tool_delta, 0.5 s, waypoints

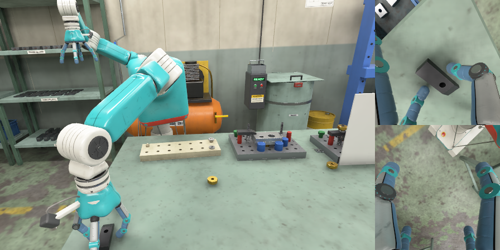R -497 73 1056, 0 100 0, 27 0 -96, 126, tips 0 -73 123, 72 0 123, 0 72 123, -72 0 123. L -190 382 359, 0 100 0, -99 0 -14, 40, tips 0 26 123, 95 0 110, 0 -27 123, -96 0 108. Base. Camera 395, -1 36 93, 100 4 0

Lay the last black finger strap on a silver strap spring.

R500500500 L500500500500500500484t500492500i502500498m500509500r499500501 B500500500
